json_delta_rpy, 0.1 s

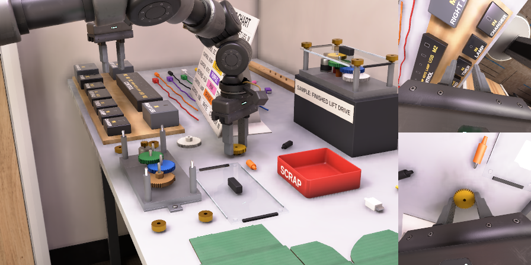R 650 -153 820, 0 0 -100, -85 -52 0, 41. L 434 192 953, 0 0 -100, -94 -33 0, 35. Base. Camera 251 -1207 1272, 27 90 -35, 95 -30 -3

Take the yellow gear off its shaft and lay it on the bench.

{"right": {"position": {"x": -0.8, "y": 0.4, "z": 0.0}, "grip": 0.50}}
